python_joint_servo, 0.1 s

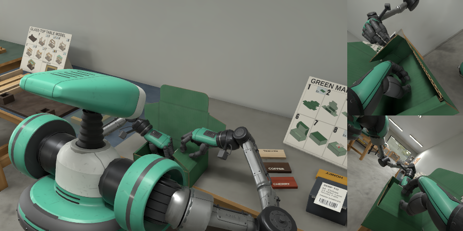R joints 63 58 -46 110 129 -62 -61, 454 -73 919, -3 53 -85, -6 85 53, 17, tips 16 35 122, 24 67 124, 6 67 124, -9 40 58, -21 40 53. L joints 45 35 -31 113 79 -77 -39, 468 46 820, 6 -20 -98, -8 98 -20, 9, tips 15 -35 124, 24 -60 125, 6 -60 125, -10 -40 66, -22 -39 60. Torso joints 154. Base. Camera -417 -610 1629, 72 50 -48, 56 -83 -2
right.servo_j([1.098, 1.005, -0.807, 1.912, 2.259, -1.074, -1.064])
right.gripper.move(0.017)
right.move_thumb(0.016, 0.035, 0.122)
right.move_index(0.024, 0.067, 0.124)
right.move_middle(0.006, 0.067, 0.124)
right.move_ring(-0.009, 0.040, 0.058)
right.move_little(-0.021, 0.040, 0.053)
left.servo_j([0.780, 0.617, -0.538, 1.977, 1.387, -1.340, -0.681])
left.gripper.move(0.009)
left.move_thumb(0.015, -0.035, 0.124)
left.move_index(0.024, -0.060, 0.125)
left.move_middle(0.006, -0.060, 0.125)
left.move_ring(-0.010, -0.040, 0.066)
left.move_little(-0.022, -0.039, 0.060)
torso.move(0.154)
base.move(0.000, 0.000, 0.000)

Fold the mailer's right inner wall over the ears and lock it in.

right.servo_j([1.096, 1.017, -0.806, 1.901, 2.251, -1.097, -1.072])
right.gripper.move(0.040)
right.move_thumb(0.015, 0.017, 0.124)
right.move_index(0.024, 0.078, 0.125)
right.move_middle(0.006, 0.078, 0.126)
right.move_ring(-0.010, 0.041, 0.063)
right.move_little(-0.021, 0.039, 0.058)
left.servo_j([0.766, 0.615, -0.543, 1.964, 1.384, -1.332, -0.699])
left.gripper.move(0.023)
left.move_thumb(0.015, -0.021, 0.126)
left.move_middle(0.006, -0.060, 0.126)
left.move_ring(-0.010, -0.041, 0.066)
left.move_little(-0.021, -0.038, 0.059)
torso.move(0.153)
